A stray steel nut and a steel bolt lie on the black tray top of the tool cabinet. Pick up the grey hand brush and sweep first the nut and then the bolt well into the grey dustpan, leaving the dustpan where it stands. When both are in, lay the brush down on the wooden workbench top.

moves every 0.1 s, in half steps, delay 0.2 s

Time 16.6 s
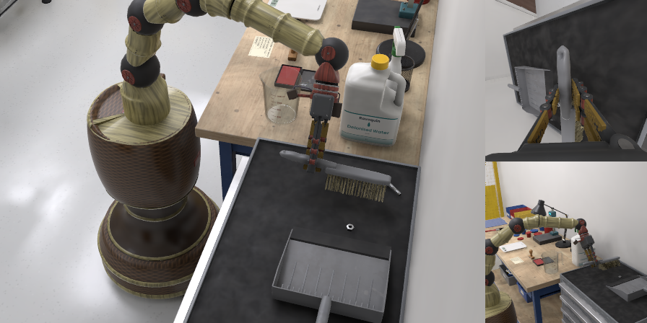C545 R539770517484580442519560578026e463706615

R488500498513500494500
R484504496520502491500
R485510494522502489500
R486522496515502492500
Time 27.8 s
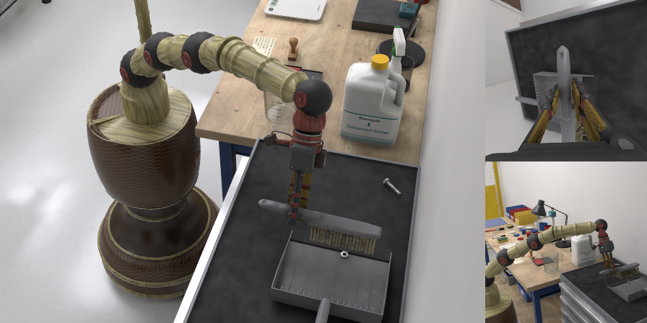C545 R526764476487590459525543587026e468722584

R537488592500504498500e514474544
R537486592500504498500e516478543
R537488592e518484539
R536490586502502498500e519488535
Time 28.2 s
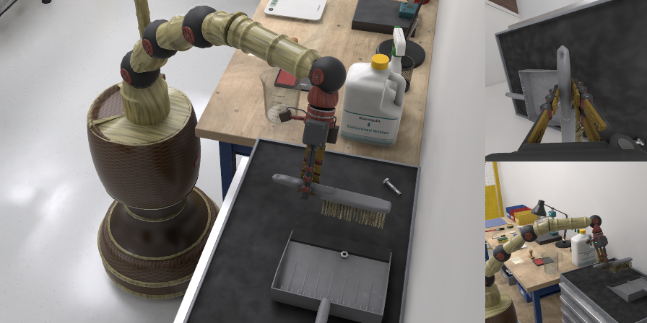C545 R535763495486590459528543586026e468713596

R531490575500504498500e518494527
R522490556e517498519
R513492536e515502508
R504494517e512506500
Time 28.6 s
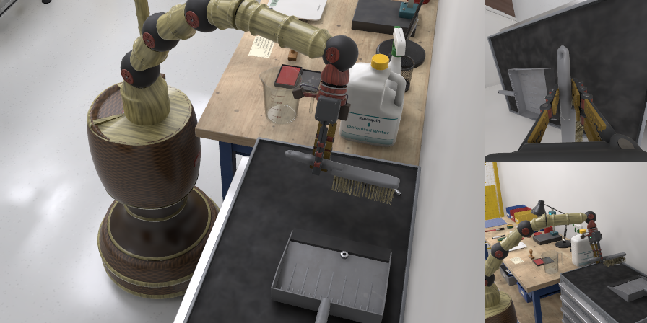C545 R542762510485590460530543585026e470710603

R499494506500500498500e511508496
Re511506494
hold
hold
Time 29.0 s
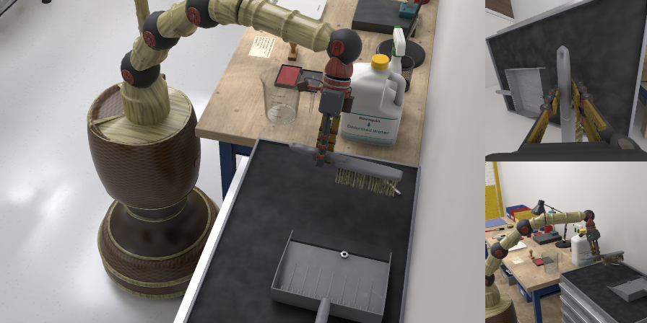C545 R544762515485591460530542585026e470709605

R486504486
R471512465498498500500
R454524443498496500500
R444528429496494499500
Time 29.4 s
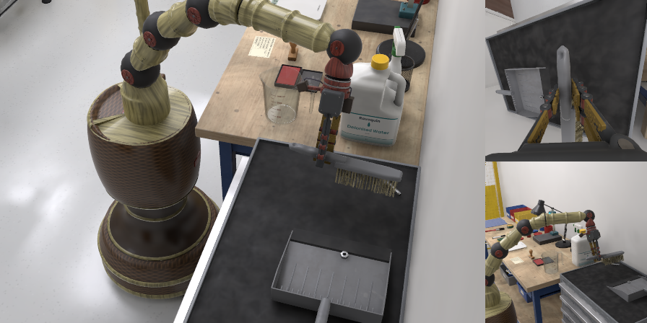C545 R542763512485590460530543585026e469709604

R439530422496494499500
R441530422496494501500
R446534427
R451538434496498499500
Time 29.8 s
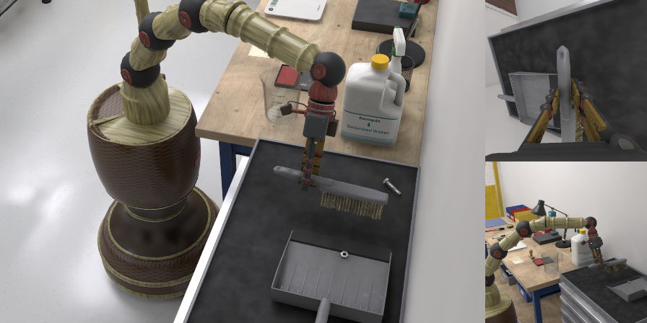C545 R530770497486590459526544586026e464710597

R461526438498498500500
R471510439
R477500436
R477498436
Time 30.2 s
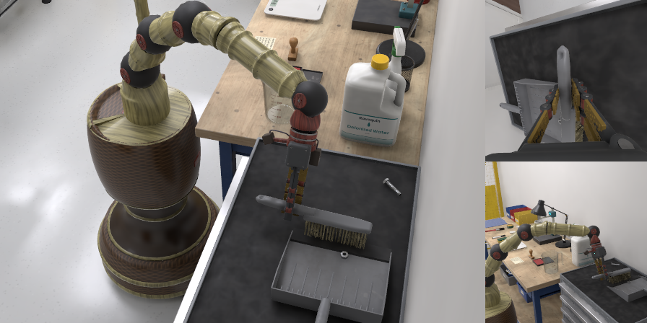C545 R521777482485589458524545586026e462715589

R477498434
R479498436
R480498442
R484490457
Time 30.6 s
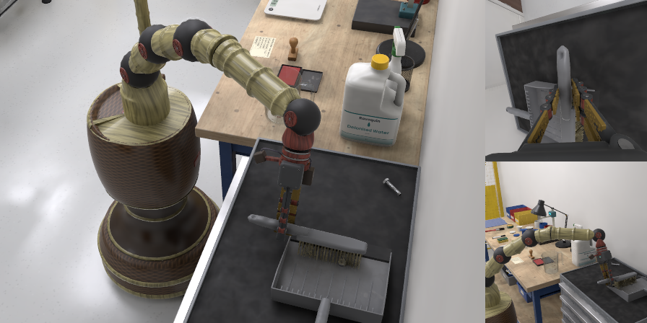C545 R516778467485590458524544586026e463724579

R492472485
R502452514
R515442547
R524444570
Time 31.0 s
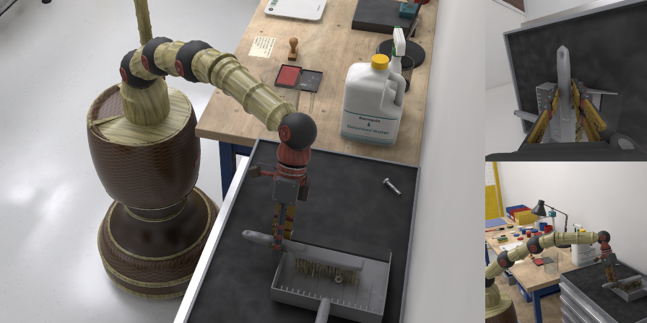C545 R514776459485589458524545586026e464728575

R536462586500502498500
R545480594503504496500
R551494594505506497500
R553496595505506497500
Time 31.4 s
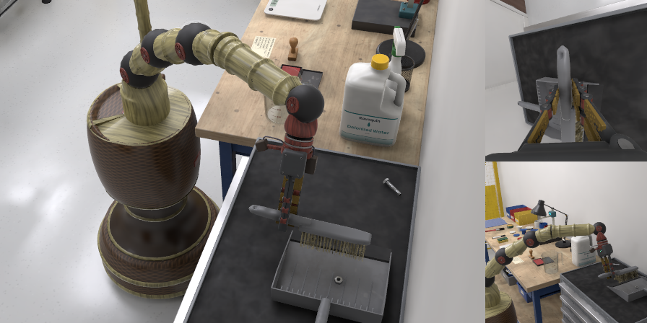C545 R519767472485589457524546586026e464720583

R552496597505506497500
R552494599505506497500
R552494599505504497500
R552496599505504497500
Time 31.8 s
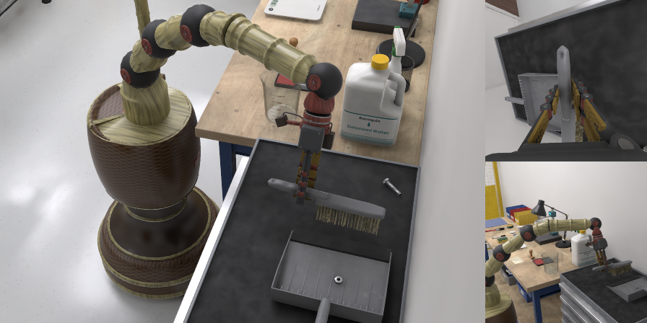C545 R533767494485590460529543586026e468713596

R552496597504506499500
R552496597504506499500
R552498597505504497500
R551496594505504497500
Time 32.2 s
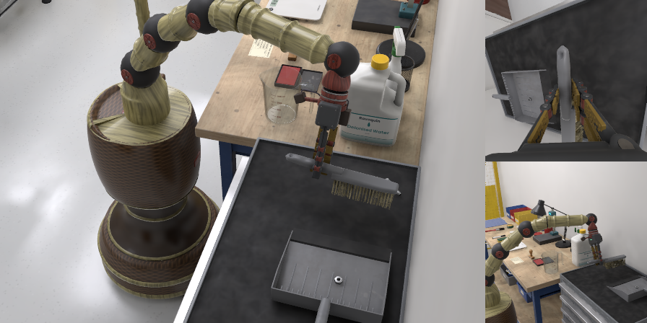C545 R544767515484592463533540586026e473711604

R549496592505506497500
R546502586
R533512562502504498500
R517518537
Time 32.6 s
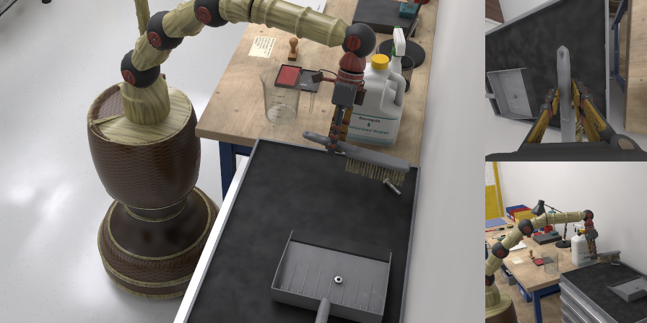C545 R556767534484593467536537585026e477711612

R506514515
hold
hold
hold
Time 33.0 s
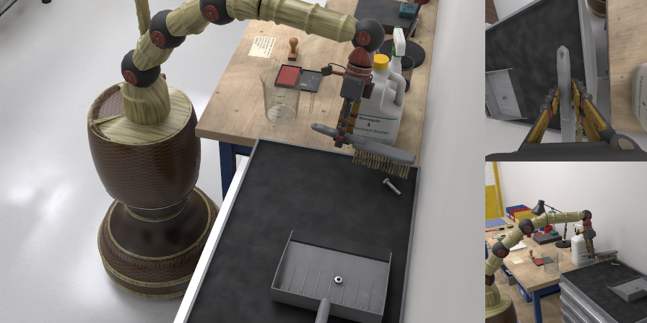C545 R560771541483593468537536585026e479712613

hold
hold
R496496499
hold
hold
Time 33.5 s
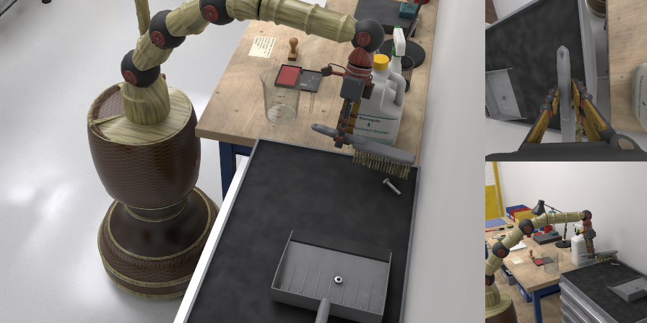C545 R560771541483593468537536585026e479712613

hold
R497512504
R497530504
R498538502
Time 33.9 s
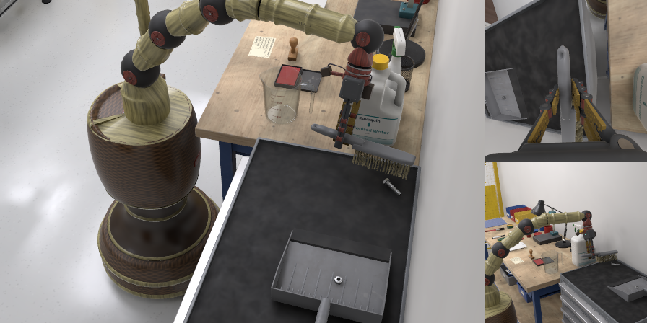C545 R560772541483593468537536585026e479712613

R496530497
R488514482498500498500
R481500465496500499500
R473494453494500501500
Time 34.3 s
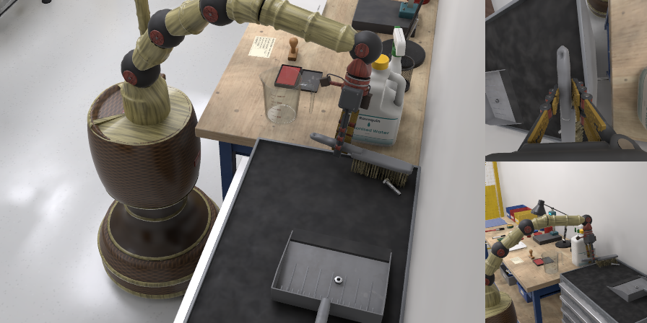C545 R559779539483593467537537585026e478712613

R471496449494502501500
R467494449494502501500
R467494451492502501500
R467496451492502501500
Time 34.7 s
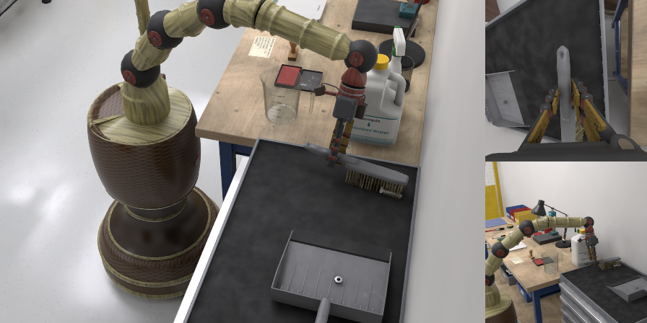C545 R553779528481592465537540584026e477713609

R467496453492502501500
R473496462494502501500
R480494473496502501500
R490494486
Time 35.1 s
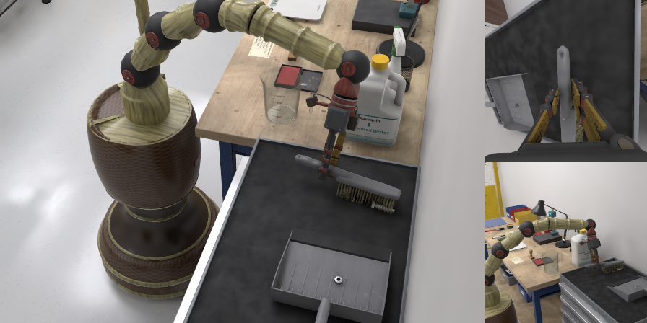C545 R547780519479590461538544581026e475713606

hold
R497494504
hold
hold
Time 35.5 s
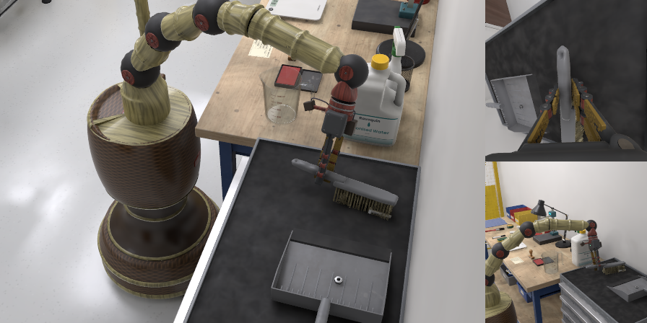C545 R545779516478589460538545581026e474713604

hold
hold
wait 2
R443496396498492498500
R387494293498482498500
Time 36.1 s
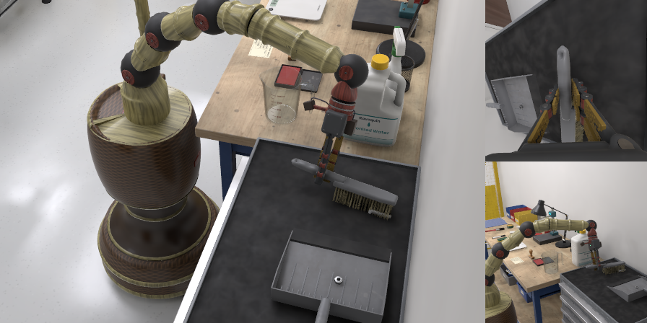C545 R545779516478589460538545581026e474713604

R369488266501482496500
R395478309498484498500
R432482375494490499500
R459496425494494501500
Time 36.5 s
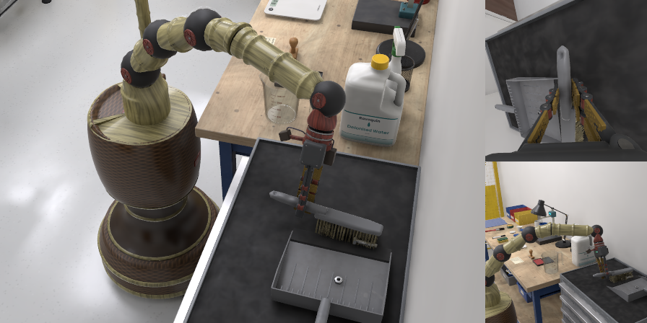C545 R525778478484590460529544585026e466722583

R474500456
R479496467
R483496479
R489492492
